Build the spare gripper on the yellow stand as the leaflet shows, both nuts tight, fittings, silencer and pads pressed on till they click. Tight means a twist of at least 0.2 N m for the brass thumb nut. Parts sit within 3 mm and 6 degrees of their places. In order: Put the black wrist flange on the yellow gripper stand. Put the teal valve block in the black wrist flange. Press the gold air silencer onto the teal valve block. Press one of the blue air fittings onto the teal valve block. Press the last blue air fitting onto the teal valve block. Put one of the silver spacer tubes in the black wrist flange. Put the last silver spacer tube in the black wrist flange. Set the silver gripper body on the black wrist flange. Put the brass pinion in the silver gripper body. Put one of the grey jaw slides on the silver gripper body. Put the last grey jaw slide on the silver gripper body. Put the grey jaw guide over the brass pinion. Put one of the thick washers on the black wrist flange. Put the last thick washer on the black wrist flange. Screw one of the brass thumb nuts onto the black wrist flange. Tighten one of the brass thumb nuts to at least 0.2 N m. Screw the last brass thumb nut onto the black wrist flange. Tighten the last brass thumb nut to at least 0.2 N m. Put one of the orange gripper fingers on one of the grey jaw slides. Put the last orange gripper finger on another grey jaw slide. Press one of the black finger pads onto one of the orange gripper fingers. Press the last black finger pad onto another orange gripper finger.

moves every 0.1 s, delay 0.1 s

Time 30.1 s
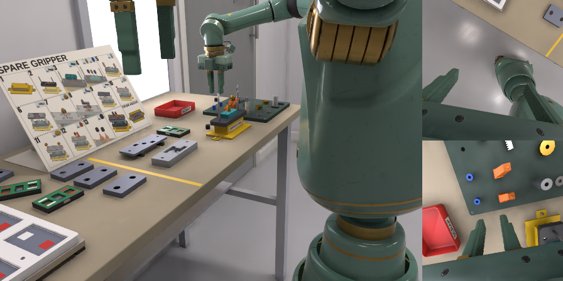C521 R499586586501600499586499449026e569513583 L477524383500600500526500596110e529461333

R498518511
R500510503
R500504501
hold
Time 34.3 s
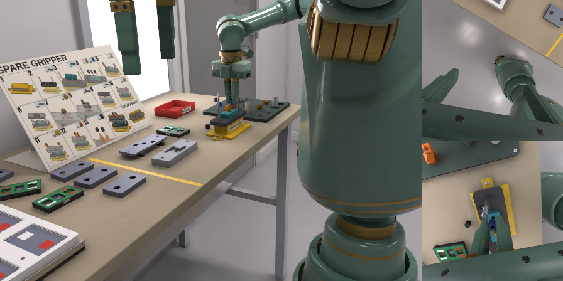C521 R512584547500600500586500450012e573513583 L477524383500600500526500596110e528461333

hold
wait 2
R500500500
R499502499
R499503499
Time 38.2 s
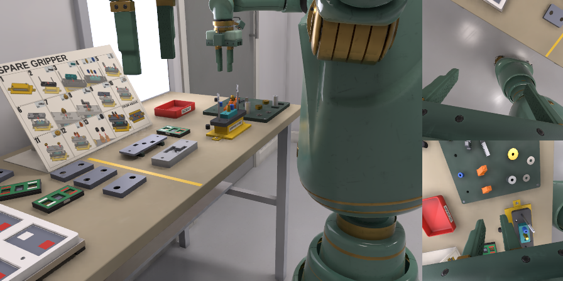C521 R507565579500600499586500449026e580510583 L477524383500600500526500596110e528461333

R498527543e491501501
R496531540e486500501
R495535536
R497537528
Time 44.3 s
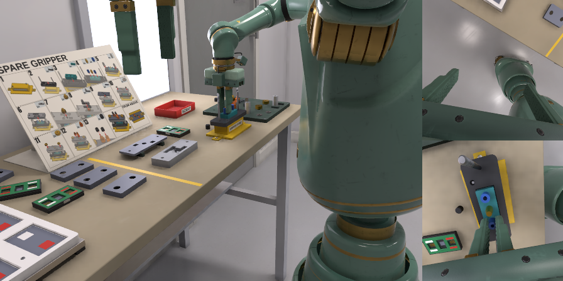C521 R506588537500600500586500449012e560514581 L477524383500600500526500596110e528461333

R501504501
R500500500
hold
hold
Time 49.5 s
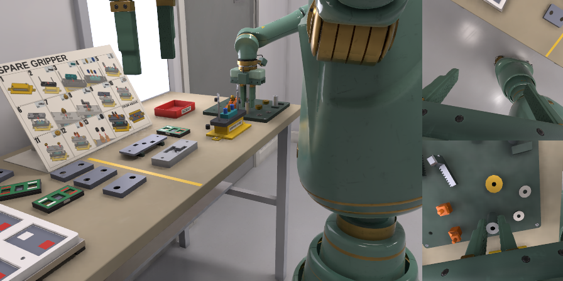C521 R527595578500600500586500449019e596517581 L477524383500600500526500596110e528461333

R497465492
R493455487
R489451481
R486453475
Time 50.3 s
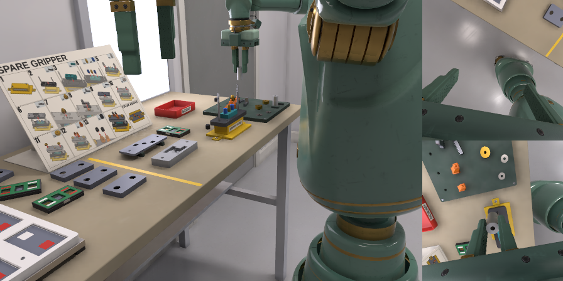C521 R519561561500600500586500449019e590513582 L477524383500600500526500596110e528461333

R493495483
R497508491
R500511497
R501509500
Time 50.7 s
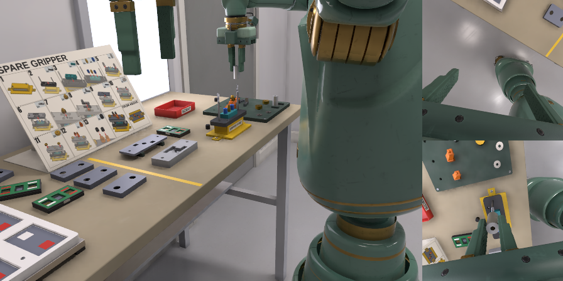C521 R516561555500600500586500449019e583510583 L477524383500600500526500596110e528461333

R501505500
hold
R500500500
hold
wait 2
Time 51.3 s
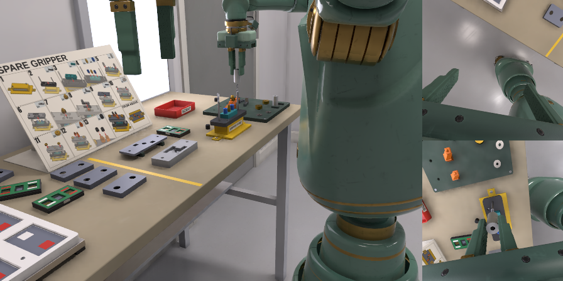C521 R517563555500600500586500449019e584511583 L477524383500600500526500596110e528461333

R501500500
R501501500
R501503500
R501504500
R501504500
R501503500
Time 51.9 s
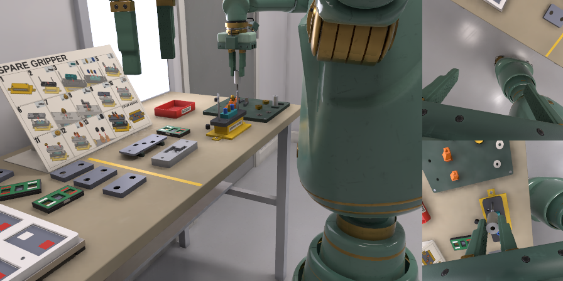C521 R517564555500600500586500449019e584511583 L477524383500600500526500596110e528461333

R500503500
R500504500
R500503500
R500501500
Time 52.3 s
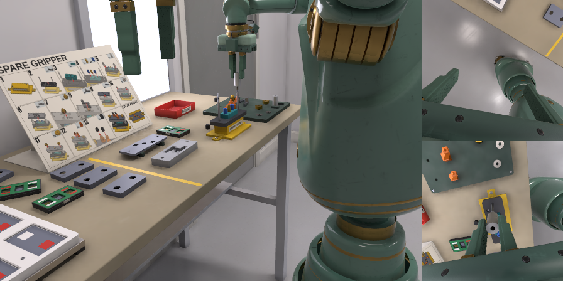C521 R517566555500600500586500449019e584511583 L477524383500600500526500596110e528461333

R501501500
hold
hold
hold
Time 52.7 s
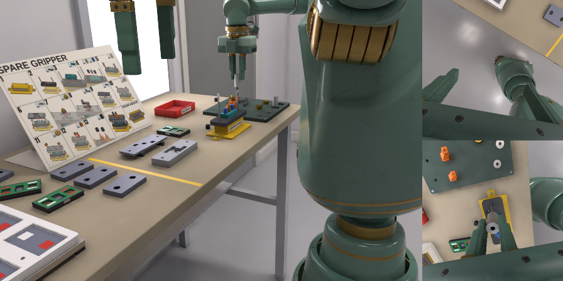C521 R517567555500600500586500449019e584511583 L477524383500600500526500596110e528461333

hold
R500507500
R500515499
R500521500
R501524501
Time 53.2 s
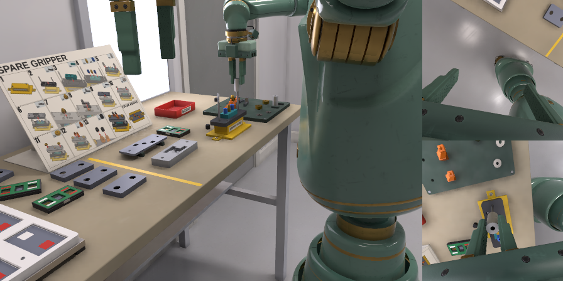C521 R517573555500600500586500449019e584512583 L477524383500600500526500596110e528461333

R501525501
R501525500
R501521500
R500514500
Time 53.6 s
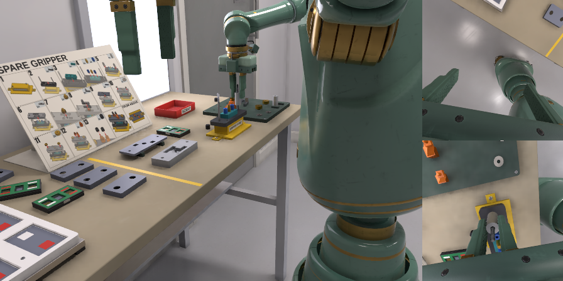C521 R517584555500600500586500449019e583514583 L477524383500600500526500596110e529461333

R500509500
R500506501
hold
R500501501
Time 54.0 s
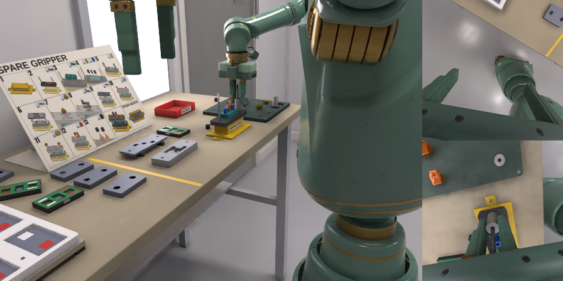C521 R517586555500600500586500449019e582515583 L477524383500600500526500596110e529461333

hold
hold
R500500500
R500500500500500500514
R500499500500500500507
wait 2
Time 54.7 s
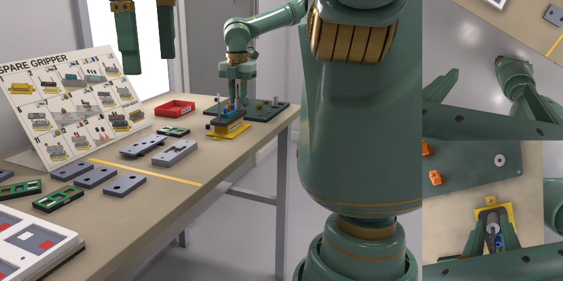C521 R517586555500600500586500449026e582515583 L477524383500600500526500596110e528461333

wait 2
R500491500
R501480499
R502465501
R504454504
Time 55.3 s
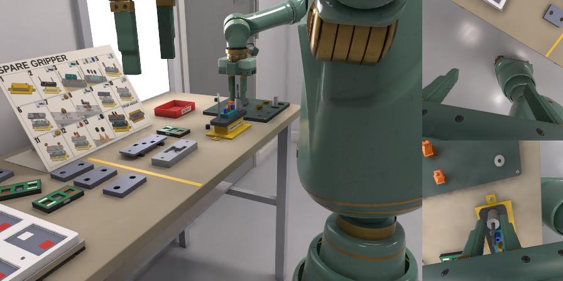C521 R517580555500600500586500449026e584513583 L477524383500600500526500596110e528461333

R510453510
R517460518
R526475527
R533490533500500500507
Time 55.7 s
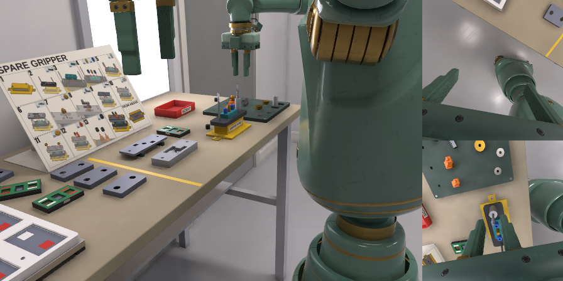C521 R522561561499600500586501450026e594514581 L477524383500600500526500596110e528461333

R536503536e540516486
R537512536e536517485 Le501501501
R534520534e531513484
R531527532e526510485
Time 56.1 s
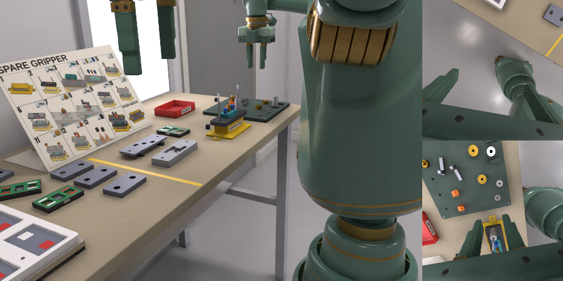C521 R537564577499600499586501450033e611520575 L477524383500600500526500596110e529461333

R530532531501501499500e522509486
R529533531e519509487
R525532526
R521531520
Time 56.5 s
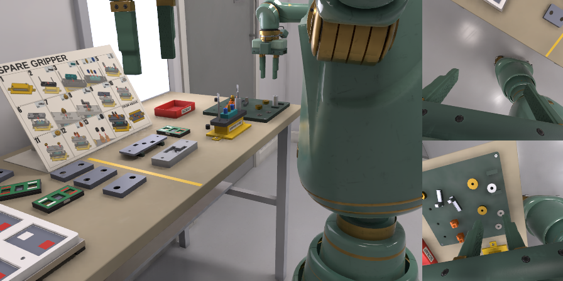C521 R548576589499600500586500449033e618523571 L477524383500600500526500596110e529461333

R514525513
R507517507
R503509503
hold
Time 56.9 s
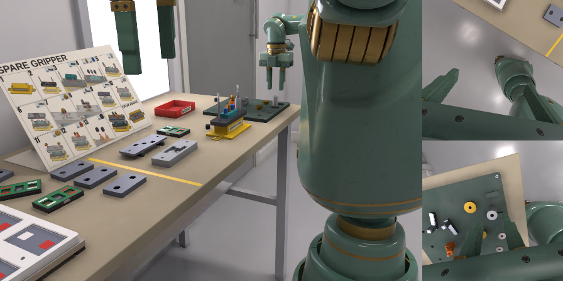C521 R554587596500600500586500449033e621525569 L477524383500600500526500596110e529461333

hold
hold
R499507499e499503500
R499514499e498507500
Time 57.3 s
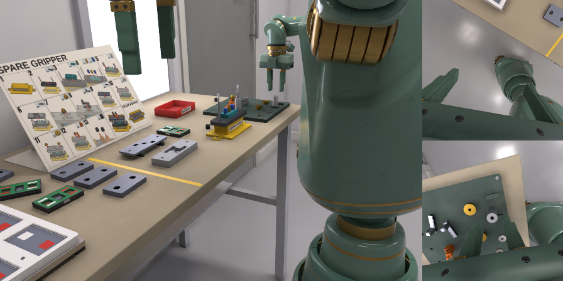C521 R554588596500600500586501449033e621525569 L477524383500600500526500596110e529461333

R500516500
R501516499
R501512500
R500507501
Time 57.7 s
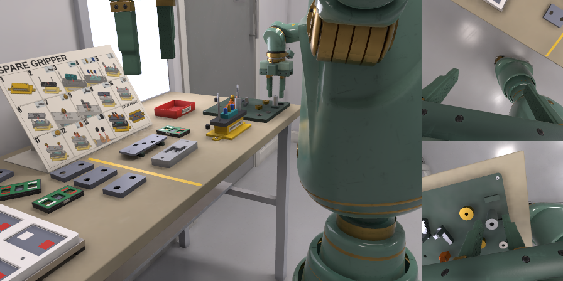C521 R554595595500600500586500449033e620527569 L477524383500600500526500596110e529461333

R500503500
hold
hold
R500500500500499500478
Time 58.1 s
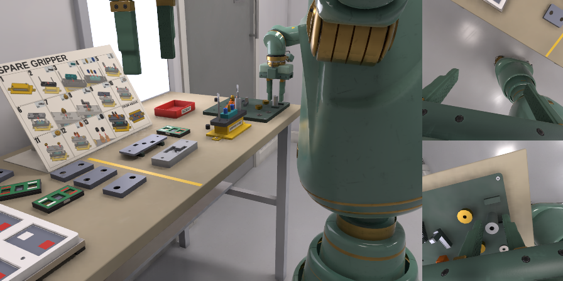C521 R554596596500600500586500449033e620527569 L477524383500600500526500596110e529461333

hold
hold
hold
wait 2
R501491500500500500490
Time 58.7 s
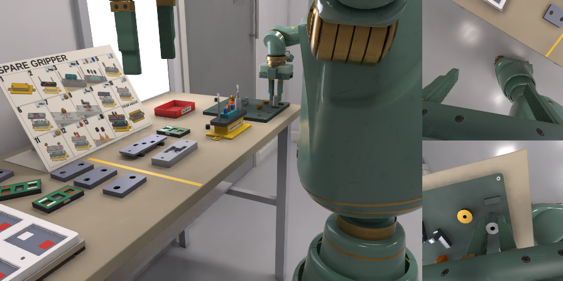C521 R554596596500600500586500450018e620527569 L477524383500600500526500596110e529461333

R499481499
R493470491e499497501
R486462483e496494504
R480462477e490492508
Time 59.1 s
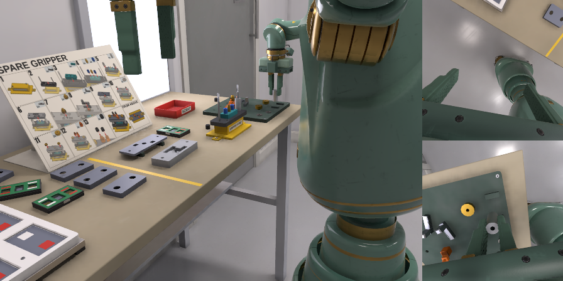C521 R552589594499600500586501449018e621526569 L477524383500600500526500596110e529461333

R475467473e485493511
R471471469e479492514
R470473466e475492515
R470475464
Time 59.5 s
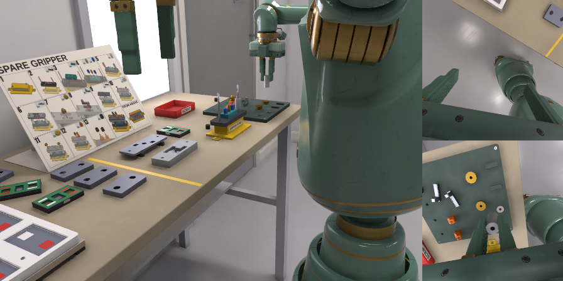C521 R542574582500600501586501449018e614522573 L477524383500600500526500596110e529461333

R470477463
R470480462
R469482461
R467484460
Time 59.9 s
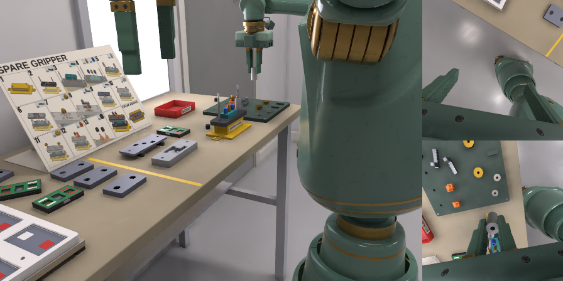C521 R528563564500600501586500449018e596515581 L477524383500600500526500596110e529461333

R467486460
R466489459
R467491458e448479501
R467493459e448480497
